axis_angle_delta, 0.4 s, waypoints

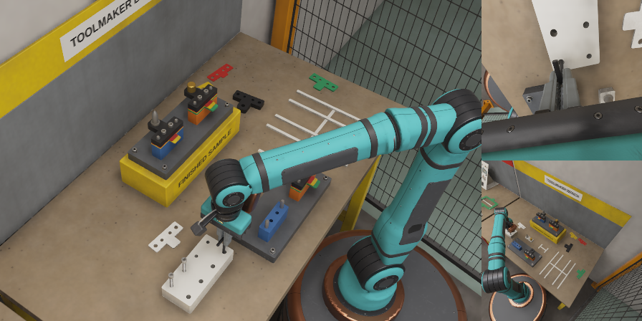R 430 317 100, 0 -3 -100, 99 -15 0, 6. Camera 147 1043 1292, 22 -62 -76, -91 -41 7

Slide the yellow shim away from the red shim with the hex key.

position: -0.2 0.0 -0.8; rotation: 0.90 -0.43 -0.07 0.3; gripper: 0.0
